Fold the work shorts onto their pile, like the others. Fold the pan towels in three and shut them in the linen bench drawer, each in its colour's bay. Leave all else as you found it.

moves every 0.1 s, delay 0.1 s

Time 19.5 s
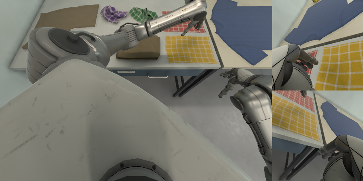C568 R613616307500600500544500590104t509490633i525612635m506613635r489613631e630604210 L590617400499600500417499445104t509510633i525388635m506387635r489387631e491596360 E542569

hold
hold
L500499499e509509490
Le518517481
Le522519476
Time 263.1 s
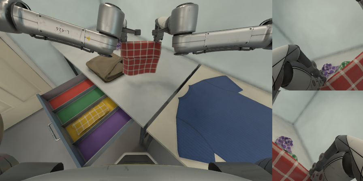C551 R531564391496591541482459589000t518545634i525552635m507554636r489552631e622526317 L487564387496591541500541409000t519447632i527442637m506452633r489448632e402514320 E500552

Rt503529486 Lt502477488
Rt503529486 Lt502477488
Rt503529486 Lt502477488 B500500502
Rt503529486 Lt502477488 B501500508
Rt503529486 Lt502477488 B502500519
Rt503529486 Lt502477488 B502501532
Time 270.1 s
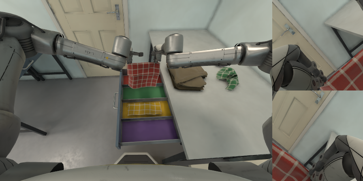C551 R537604397499599516484484597000t518545634i525552635m507553636r489552631e619543322 L492605393498599516500516401000t519447632i527442637m506452633r489448632e411535329 E500552

R499512504498500500500t503529486 L499511504498500500500t502477488
R499511506498500500500t503528486 L499510506t502477488
R499509509t503528486 L499509508499500500500t502477488
R499509510499500500500t503529486 L499509510499500500500t502477488
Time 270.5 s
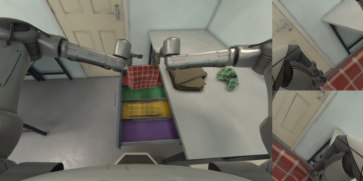C551 R536610400499599513483487598000t518545634i525552635m507553636r489552631e616546323 L492610395498599513500513401000t519447632i527442637m506452633r489448632e412539330 E500552

R499508511499500500500t503529486 L499508511499500500500t502477488e508504503
R499508512499500500500t503529486 L498507512499500499500t502477488
R499507514499500500500t503528486 L498506513499500499500t502477488
R499507514t503528486 L499507514499500500500t502477488
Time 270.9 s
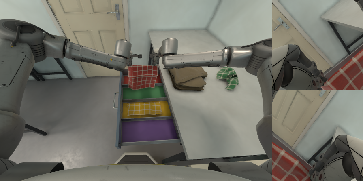C551 R536613404499599511483489598000t518545634i525552635m507553636r489552631e614547325 L491613400499599511500511401000t519447632i527442637m506452633r489448632e414539330 E500552

R499507514499500500500t503528486 L500508516499500500500t502477488
R500507515t503529486e487502507 L500508516t502477488
R499506515499500500500t503529486 L499507515499500500500t502477488
R499506515t503528486 L498507514t502477488
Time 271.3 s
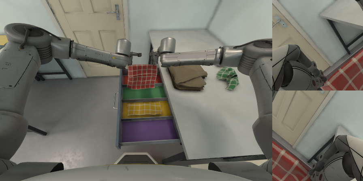C551 R536617411499600509483491598000t518545634i525552635m507553636r489552631e609549327 L491618407499600509499509400000t519447632i527442637m506452633r489448632e417543332 E500552

R498507514499500500500t503528486 L499508514t502477488
R499507514t503528486 L499507514500500499500t502477488
R499507513t503529486 L499507513t502477488
R499507512t503528486 L499507512500500500500t502477488
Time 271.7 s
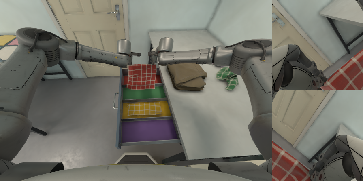C551 R535622419499600507483493598000t518545634i525552635m507553636r489552631e603552330 L491622414499600507499507400000t519447632i527442637m506452633r489448632e422547333 E500552

R499507512t503528486 L499507512t502477488
R499507513t503528486 L500507512t502477488
R499507513t503528486 L499507512t502477488e514506503
R500507513t503528486 L499507513t502477488e515507503
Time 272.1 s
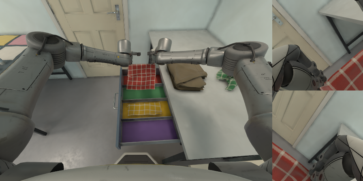C551 R535625424499600507483493598000t518545634i525552635m507553636r489552631e599554331 L490625419499600507499507400000t519447632i527442637m506452633r489448632e425549334 E500552

R500507512t503528486 L499506513t502477488
R500506512t503528486 L498507512t502477488
R499507511t503528486 L499508512t502477488
R500508511t503528486 L499509512t502477488
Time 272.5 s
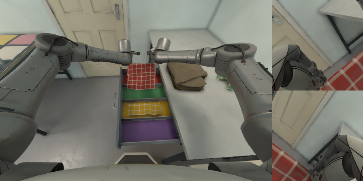C551 R535628430499600507483493598000t518545634i525552635m507553636r489552631e593557333 L490629426499600507499507400000t519447632i527442637m506452633r489448632e431552335 E500552

R499508511t503528486 L500508511t502477488
R500507510t503528486e481505504 L499507510t502477488
R499505508t503528486 L499505508t502477488
R499503505t503528486 L499504506t502477488
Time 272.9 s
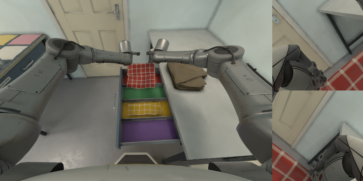C552 R535632435499600507483493598000t518545634i525552635m507553636r489552631e588559334 L490632431499600507499507400000t519447632i527442637m506452633r489448632e435556335 E500552

R499502502t503528486 L500502503t502477488
R500501500t503528486 L500500500t502477488
Rt503528486 Lt502477488
R500499498t503528486 Lt502477488
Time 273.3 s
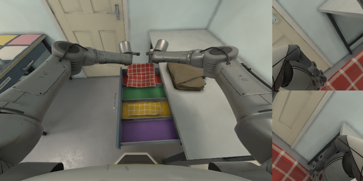C551 R534633437499600507483493598000t518545634i525552635m507553636r489552631e585560335 L490634433499600507499507400000t519447632i527442637m506452633r489448632e438558335 E500552

Rt503528486 Lt502477488
Rt503528486 Lt502477488
Rt503528486 Lt502477488
Rt503528486 Lt502477488
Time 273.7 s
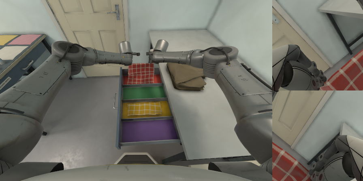C551 R535633437499600507483493598000t518545634i525552635m507553636r489552631e585560335 L490634433499600507499507400000t519447632i527442637m506452633r489448632e438558335 E500552

Rt503528486 Lt502477488
Rt503528486 Lt502477488
Rt503528486 Lt502477488
Rt503528486 Lt502477488
Rt503528486 Lt502477488
Rt503528486 Lt502477488
R500499500t503528486 L499499500t502477488
R500499502500500499500t503528486 L499499502t502477488
R499499503t503528486 L499499504t502477488
R499498505t503528486 L498499505t502477488
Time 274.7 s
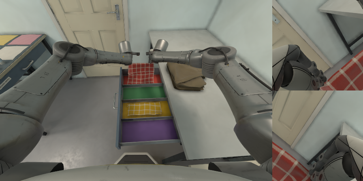C551 R534633438500600507483493598000t518545634i525552635m507553636r489552631e584560335 L489634434499600507499507400000t519447632i527442637m506452633r489448632e438558335 E500552

R499498506t503528486 L498499506t502477488
R499499505t503528486 L498498505t502477488
R500500502502500500500t503528486 L499500502501500500500t502477488
R500501499503500500500t503528486 L500502499503500500500t502477488
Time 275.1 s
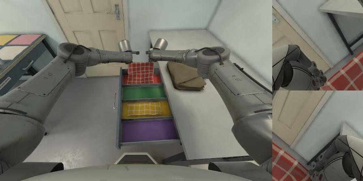C552 R534634441500600507483493598000t518545634i525552635m507553636r489552631e580561336 L489634437499600507499507400000t519447632i527442637m506452633r489448632e442559335 E500552

R500505497504500500500t503528486 L500505497504500500500t502477488
R500508496505500500500t503528486 L499508496505500500500t502477488
R500510495505500500500t503528486 L499510496505500500500t502477488
R500510495504500500500t503528486 L499511495504500500500t502477488e501511499
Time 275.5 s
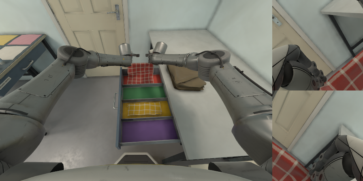C551 R534636441500599513483487598000t518545634i525552635m507553636r489552631e581564335 L489637437499599513499513401000t519447632i527442637m506452633r489448632e440562335 E500552

R501511495504500500500t503528486 L499510495504500500500t502477488
R500509495505500501500t503528486 L499509495505500500500t502477488
R500508494505500501500t503528486 L499508494505500500500t502477488
R500507494505500501500t503528486 L499508494505500500500t502477488
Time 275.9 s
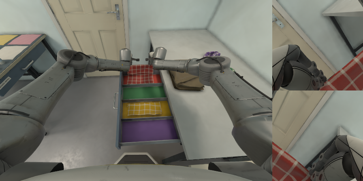C551 R534640440499598519484481597000t518545634i525552635m507553636r489552631e585569333 L489641436498598520499520402000t519447632i527442637m506452633r489448632e438565334 E500552

R500508493506500500500t503528486 L500508493505500500500t502477488
R500508493506499500500t503528486e503515494 L501507492506500500500t502477488
R500508492505499501500t503528486 L500507492506500501500t502477488
R501507492505500501500t503528486 L500507492505500500500t502477488
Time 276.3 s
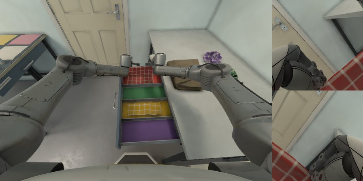C551 R534644438499596527483473595000t518545634i525552635m507553636r489552631e588576331 L489645434497596528499528404000t519447632i527442637m506452633r489448632e435570332 E500552

R501507492504500500500t503529486 L500507492504500500500t502477488
R500507492503500500500t503529486 L499506493503500500500t502477488
R499507492503500501500t503528486 L500506493502500500500t502477488
R499506492t503528486 L500506491502500500500t502477488
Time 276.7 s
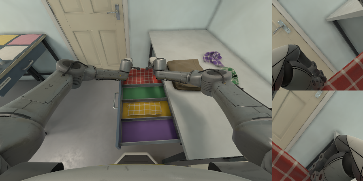C551 R535648435498595532483468593000t518545634i525552635m507553636r489552631e591581328 L489648432497594533499533406000t519447632i527442637m506452633r489448632e433574331 E500552

R500505492501500500500t503528486 L500505491t502477488e500504499
R500504491t503529486 L499504492t502477488
R500504491t503529486 L499503492t502477488
R500503491t503528486 L500503491t502477488
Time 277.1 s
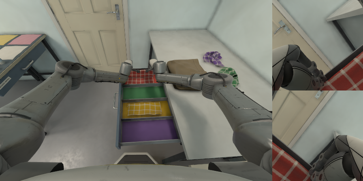C551 R535650432498594534484466593000t518545634i525552635m507553636r489552631e593585326 L489650428497594534499534406000t519447632i527442637m506452633r489448632e431575330 E500552

R500501491t503528486 L500503491499500500500t502477488
R500501492499500500500t503528486 L500502492t502477488
R501501494t503529486 L500501493499500500500t502477488
R500501495t503529486 L499501495t502477488
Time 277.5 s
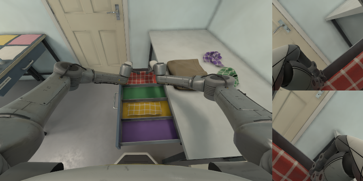C551 R535651429498594533484467593000t518545634i525552635m507553636r489552631e596586324 L489652425497594533499533406000t519447632i527442637m506452633r489448632e429576330 E500552

R500500496t503528486 L499500496t502477488
Rt503528486 Lt502477488
Rt503528486 Lt502477488
Rt503529486 Lt502477488
Rt503529486 Lt502477488
Rt503528486 Lt502477488
Rt503528486 L500499498t502477488
R500498497t503528486 L500499497t502477488
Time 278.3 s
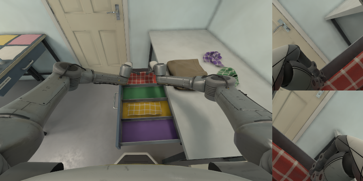C551 R535652428498594533483467593000t518545634i525552635m507553636r489552631e596586324 L489652424497594533499533406000t519447632i527442637m506452633r489448632e429576330 E500552

R500498495499500500500t503529486 L500499495499500500500t502477488
R500499493t503529486e500496502 L500499493t502477488
R500499492499500500500t503528486 L500499492t502477488
R501499492499500500500t503528486 L501500491499500499500t502477488
